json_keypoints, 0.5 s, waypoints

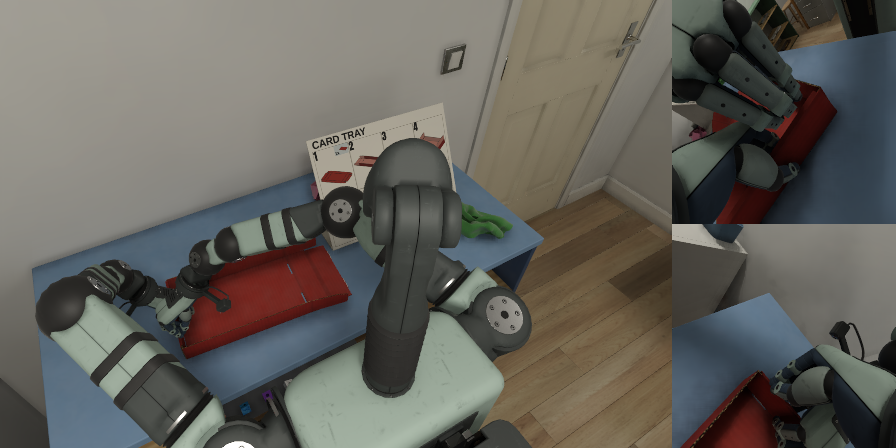R 453 235 75, -1 0 -100, 3 100 0, 0, tips 12 38 104, 18 43 106, 3 41 105, -10 42 102. L 517 239 21, 3 10 -99, 20 97 10, 3, tips 13 -32 103, 17 -48 105, 3 -47 104, -11 -45 102. Base. Camera -152 192 911, 62 -34 -71, -48 -88 0
{"right": {"points": [453.3, 234.7, 194.7, 452.3, 224.7, 74.7, 453.0, 244.7, 74.7], "thumb": [11.9, 38.4, 103.7], "index": [17.8, 43.1, 105.6], "middle": [3.1, 41.2, 104.7], "ring": [-10.1, 42.2, 102.5]}, "left": {"points": [514.5, 227.5, 140.2, 519.8, 250.5, 22.0, 515.2, 228.2, 19.7], "thumb": [12.7, -32.3, 103.0], "index": [17.4, -48.3, 104.8], "middle": [3.4, -47.4, 103.6], "ring": [-10.6, -45.4, 101.8]}, "base": [0.0, 0.0, 0.000]}

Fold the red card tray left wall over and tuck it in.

{"right": {"points": [455.3, 236.0, 183.9, 454.0, 225.8, 63.9, 455.0, 245.8, 63.9], "thumb": [17.5, 68.5, 86.3], "index": [15.8, 22.4, 95.8], "middle": [3.9, 32.2, 99.6], "ring": [-10.1, 41.8, 102.4]}, "left": {"points": [514.2, 228.7, 137.2, 518.8, 250.6, 18.9, 514.9, 231.1, 16.8], "thumb": [12.2, -37.3, 101.4], "index": [17.6, -44.1, 103.6], "middle": [3.4, -47.5, 104.1], "ring": [-10.4, -44.3, 101.2]}}
